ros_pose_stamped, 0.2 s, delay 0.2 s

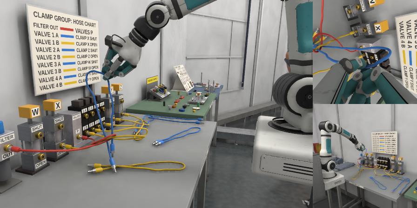R 633 158 315, 67 9 -73, 35 -91 21, 14, tips 0 -10 147, -20 7 93, 16 21 147, -5 8 146, 12 4 124. Base. Camera 159 806 393, 40 -89 -22, -91 -41 1
pose: {position: {x: 0.6328, y: 0.1577, z: 0.3155}, orientation: {x: 0.908, y: 0.206, z: 0.363, w: 0.033}}
gripper: {position: 0.0143}
thumb: {thumb_x: 0.0000, thumb_y: -0.0097, thumb_z: 0.1474}
index: {index_x: -0.0200, index_y: 0.0068, index_z: 0.0930}
middle: {middle_x: 0.0157, middle_y: 0.0212, middle_z: 0.1467}
ring: {ring_x: -0.0053, ring_y: 0.0077, ring_z: 0.1463}
little: {little_x: 0.0125, little_y: 0.0037, little_z: 0.1243}
base: {forward: 0.0000, left: 0.0000, turn_left: 0.000}

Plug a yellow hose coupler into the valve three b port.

pose: {position: {x: 0.6290, y: 0.1596, z: 0.3504}, orientation: {x: 0.902, y: 0.205, z: 0.380, w: 0.034}}
gripper: {position: 0.0000}
thumb: {thumb_x: 0.0000, thumb_y: -0.0047, thumb_z: 0.1446}
index: {index_x: -0.0200, index_y: 0.0067, index_z: 0.0939}
middle: {middle_x: 0.0153, middle_y: 0.0209, middle_z: 0.1466}
ring: {ring_x: -0.0023, ring_y: 0.0041, ring_z: 0.1437}
little: {little_x: 0.0127, little_y: 0.0036, little_z: 0.1240}
base: {forward: 0.0001, left: -0.0001, turn_left: 0.000}
